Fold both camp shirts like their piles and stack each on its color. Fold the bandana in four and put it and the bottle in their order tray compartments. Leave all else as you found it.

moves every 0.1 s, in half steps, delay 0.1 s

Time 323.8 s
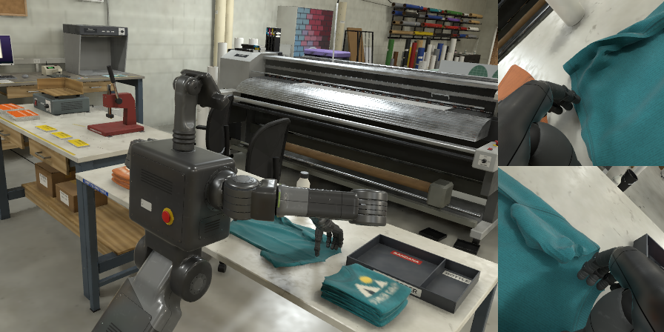C518 R579687602500600499566501575068t515506625i521588625m503589626r488589622l473590609e584609512 L508688667500600499432500427096t515508624i521394624m504395626r487393621l472396602e415627673

R497470500 L500470500t500504499
hold
L499498499
hold
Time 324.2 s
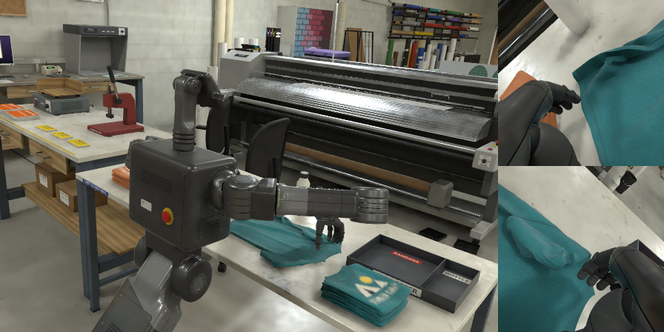C518 R579682602500600500566500575067t515506625i521588625m503588625r488589622l473590609e583607511 L508683668501600499431500427096t515512623i521394624m504393625r487393621l472396602e415626673

R499498499
hold
hold
hold
R499492501t500505500i500494500m501494500r500495500l500493501 L504492504t500488502i500511502m500506501r500506500l500504502
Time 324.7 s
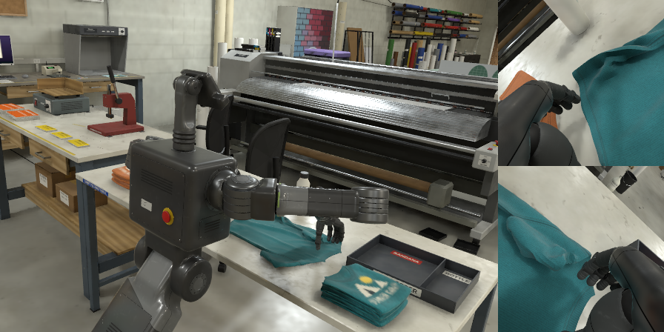C518 R579682602500600500566500575067t515506625i521588625m503588625r488589622l473590609e583607511 L508683668501600499431500427096t515512623i521394624m504393625r487393621l472396602e415626673

R497484506t500510500i500489500m501489500r500489500l500487501e500486508 L511486509t500483502i500516502m500512501r500511500l500508504
R494472511t500511500i500488500m500489500r500488500 L522478515t500484501i500515501m500512500r500512500l500507504
R494468517t500503500i500498500m500499500r500494500l500497499 L530476521501500501500t500488500i500511500m500511500r500512500l500505503
R492468521500502500500t501512498i500494499m500497499r500497500l500499499 L536474527t500489500i500511500m500511500r500512500l501507503
